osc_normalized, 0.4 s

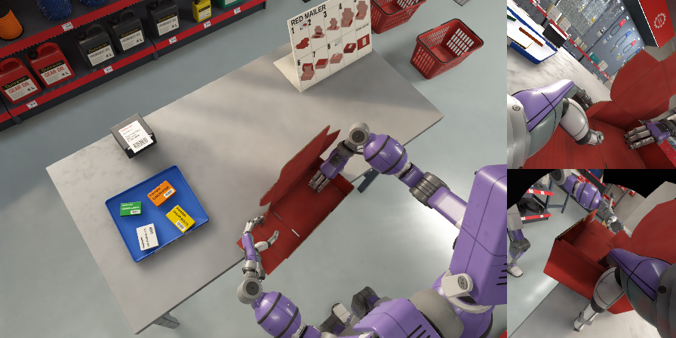R 516 -113 15, 0 4 -100, -15 99 4, 96, tips 15 -12 123, 21 104 125, 5 106 125, -12 107 122. L 489 181 47, 16 -97 -18, -99 -16 0, 52, tips 15 -14 124, 21 -81 125, 4 -81 125, -12 -81 122. Base. Camera 266 486 1235, 32 -29 -90, -58 -81 6

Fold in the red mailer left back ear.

[0.000, 0.000, 0.000, 0.000, 0.000, 0.000, -1.00, 0.000, 0.000, 0.000, 0.000, 0.000, 0.000, -0.007, 0.004, -0.003, 0.000, 0.000, 0.000, -0.046, -0.035, -0.003, -0.007, 0.010, 0.016, -0.06, 0.000, 0.000, 0.000, 0.000, 0.000, 0.000, 0.000, 0.000, 0.000, 0.000, 0.000, 0.000, 0.000, 0.000, 0.000]
